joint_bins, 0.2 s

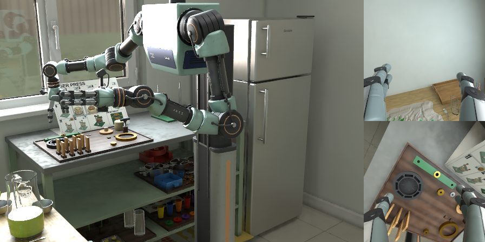R joints 10 57 62 51 -87 110, 394 -669 152, -7 -6 -100, -67 -73 9, 126, tips 0 -72 146, 12 71 146, -12 71 146. L joints -14 8 132 -3 -23 91, 548 249 419, 100 -2 8, -1 -98 -18, 126, tips 0 75 145, 12 -74 147, -12 -74 147. Torso joints 897. Base. Camera 767 1405 650, -44 -86 -26, -89 46 -1

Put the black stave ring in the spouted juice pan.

128 111 121 121 143 127 255 128 128 128 128 128 128 128 128 128 128 128 128 128 128 128 255 128 128 128 128 128 128 128 128 128 128 128 128 128
